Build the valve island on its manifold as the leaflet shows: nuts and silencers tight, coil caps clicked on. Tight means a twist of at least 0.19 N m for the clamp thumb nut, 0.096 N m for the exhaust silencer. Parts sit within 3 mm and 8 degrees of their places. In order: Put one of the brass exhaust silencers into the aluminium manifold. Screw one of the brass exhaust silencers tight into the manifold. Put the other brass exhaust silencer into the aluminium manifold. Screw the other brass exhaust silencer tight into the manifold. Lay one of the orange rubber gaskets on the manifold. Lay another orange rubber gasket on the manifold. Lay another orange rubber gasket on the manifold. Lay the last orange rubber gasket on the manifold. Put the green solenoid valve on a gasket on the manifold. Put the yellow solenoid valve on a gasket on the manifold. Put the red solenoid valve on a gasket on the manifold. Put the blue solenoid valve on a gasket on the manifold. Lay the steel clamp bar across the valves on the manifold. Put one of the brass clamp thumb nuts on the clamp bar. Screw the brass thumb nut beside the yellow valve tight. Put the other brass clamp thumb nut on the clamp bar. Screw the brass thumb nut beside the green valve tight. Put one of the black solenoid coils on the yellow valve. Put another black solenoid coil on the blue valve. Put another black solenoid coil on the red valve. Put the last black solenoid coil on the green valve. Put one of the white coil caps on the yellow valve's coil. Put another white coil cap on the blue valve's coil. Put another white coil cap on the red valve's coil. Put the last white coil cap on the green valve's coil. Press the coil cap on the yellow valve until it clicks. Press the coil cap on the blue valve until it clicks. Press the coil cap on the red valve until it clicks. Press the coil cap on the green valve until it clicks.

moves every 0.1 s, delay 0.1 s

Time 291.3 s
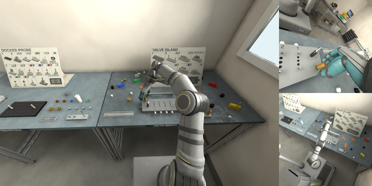C544 R509623365498600500427499431027t513520605i518559606m504559605e547571310

Rt500506500i500493500m500495500
Rm500495500
Rt500505500i500493500m500495500
Rt500505500i500493500m500495500
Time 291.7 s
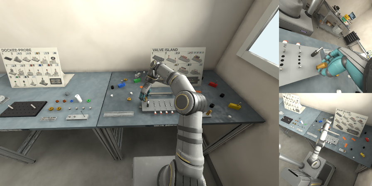C544 R509623365499600500429499429018t513524605i518554606m504555605e546572311

Rt500505500i500498500m500495500
R501500500500501500500t500500499i500499499m500495500
R500500500500518500500t500500499m500495500
R500500500500541500500
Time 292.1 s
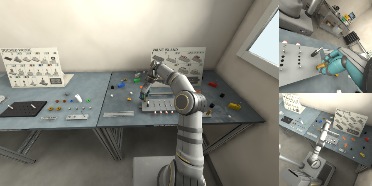C544 R509623365499600500429499430013t513526605i518552606m504550606e546572311

R500499500500561500500t500508498i500494498m500500499
R500499500500570501500t501513497i500492498m500500499
R500499500500572501500t502516496i499490497m500499498
R500499500500573501500t504515496i499492498m500498499
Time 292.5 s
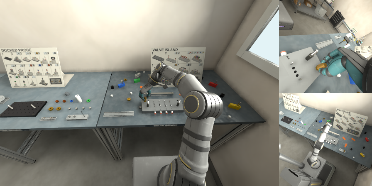C544 R508623365499600500401499489011t511526604i518550605m504548605e548558294

R500499500500573500500t505514496
R500499500500572500500
R500499500501566500500
R500500500501558500500
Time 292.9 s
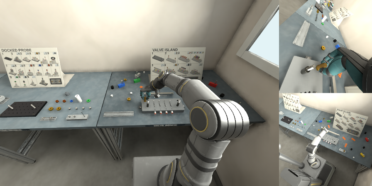C544 R509623366500600500419500558010t510526605i518550606m503548605e542551280

R499499500501551500500
R499499500501547500500
R498499501501545500500
R498500501501545500500t506513497i499490497
